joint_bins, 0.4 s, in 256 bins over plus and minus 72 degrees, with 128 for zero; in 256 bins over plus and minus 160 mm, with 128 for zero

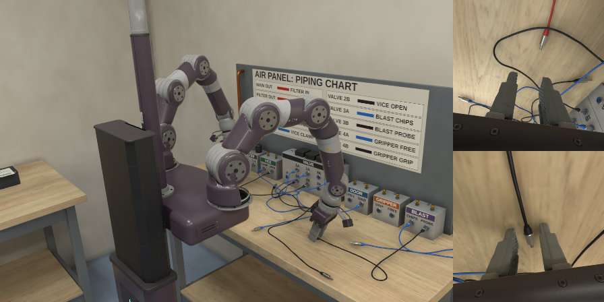R joints 18 40 41 84 39 29 -152, 400 -226 18, -5 34 -94, -99 -13 1, 32. L joints 14 29 26 95 26 35 -119, 448 229 139, 3 -25 -97, 99 13 -1, 32. Torso joints 798. Base. Camera -622 -1046 802, 59 74 -34, 77 -64 -6

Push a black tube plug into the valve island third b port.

128 129 128 127 128 128 128 86 128 128 128 128 128 128 128 86 128 128 128 128
